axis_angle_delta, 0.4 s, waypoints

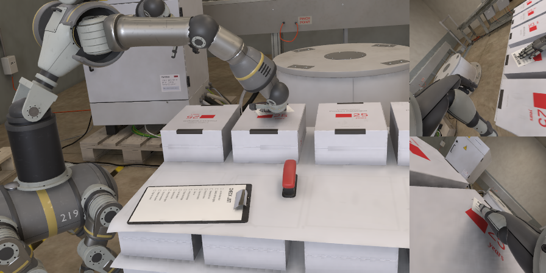R 735 -395 681, 14 18 -97, 59 77 23, 26, tips 46 87 62, 22 121 81, 3 130 84, -15 122 82, -33 101 74. L 590 -94 927, 0 0 -100, -100 0 0, 81, tips 13 10 103, 18 -89 104, 3 -89 105, -11 -90 102, -24 -88 86. Camera -294 -1655 1222, 48 81 -33, 84 -54 -9

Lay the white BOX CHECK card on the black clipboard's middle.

right position: -0.7 -0.5 -0.2; rotation: -0.73 0.65 0.20 0.3; gripper: 2.4; thumb: 0.0 0.0 0.0; index: 0.0 0.0 0.0; middle: 0.0 -0.3 0.3; ring: 0.0 0.0 0.0; little: 0.0 0.2 -0.3
left position: 0.0 0.0 0.0
